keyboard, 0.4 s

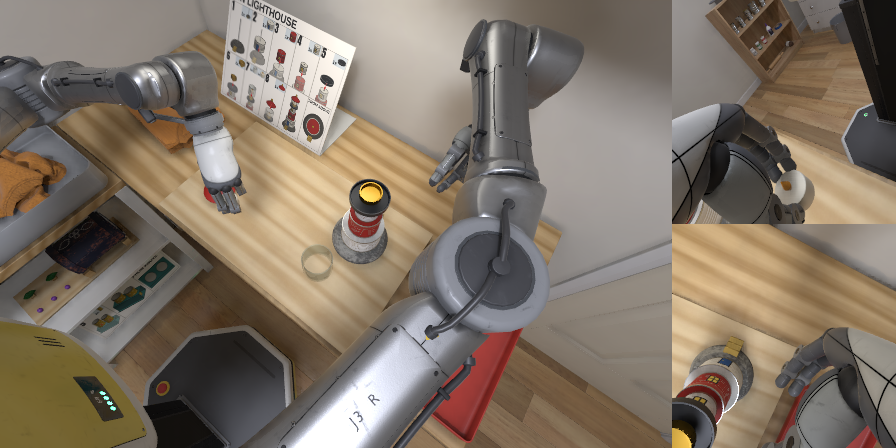R 209 484 331, -61 58 -54, 46 81 36, 56, tips 13 15 134, 26 86 135, 6 87 135, -11 43 71. L -211 559 331, -1 100 0, -39 0 92, 30, tips 15 -27 134, 26 -74 135, 7 -73 135, -11 -47 60. Base. Camera 1537, 3 90 44, 100 -3 0

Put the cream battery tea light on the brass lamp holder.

R> d1 L> d102 r57 s6 x15
